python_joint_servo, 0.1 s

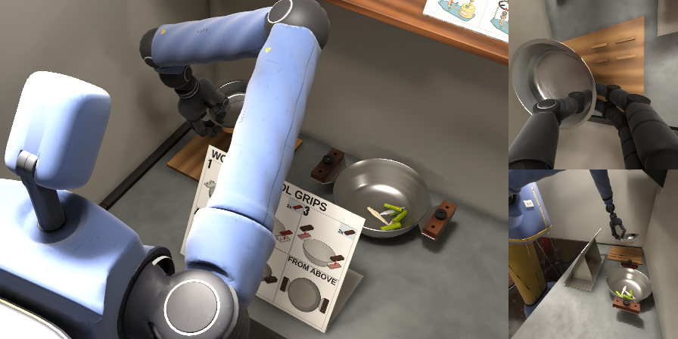R joints 109 -5 -122 92 -67 -5 25, 816 156 164, 40 -14 -90, -85 32 -43, 0, tips 0 -12 176, 15 8 177, -15 7 178. Torso joints 714. Base. Camera -449 -597 1549, 61 31 -73, 44 -90 -1
arm.servo_j([1.909, -0.082, -2.122, 1.598, -1.170, -0.083, 0.444])
arm.gripper.move(0.000)
arm.move_thumb(0.000, -0.012, 0.176)
arm.move_index(0.015, 0.008, 0.177)
arm.move_middle(-0.015, 0.007, 0.178)
torso.move(0.714)
base.move(0.000, 0.000, 0.000)

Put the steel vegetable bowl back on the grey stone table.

arm.servo_j([1.907, -0.094, -2.115, 1.626, -1.145, -0.108, 0.399])
arm.move_thumb(0.000, 0.008, 0.166)
arm.move_index(0.015, -0.011, 0.166)
arm.move_middle(-0.015, -0.013, 0.167)
